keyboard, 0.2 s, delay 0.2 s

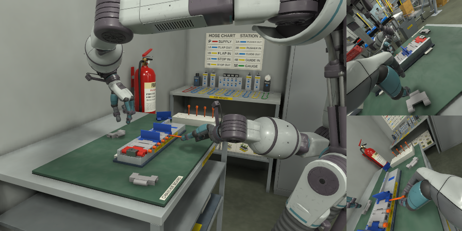R 63 368 1048, -86 40 31, 43 24 87, 0, tips 22 44 153, 24 71 155, 9 56 78. L -215 323 1155, 2 100 1, -83 1 55, 21, tips 21 -29 153, 22 -87 155, 8 -54 93. Base. Camera 424, 0 25 97, 100 -2 0

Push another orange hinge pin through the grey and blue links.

R> a6 r1 w2 thumb -1 -7 1 index -1 7 2 L> a13 f4 w3 e8 x1
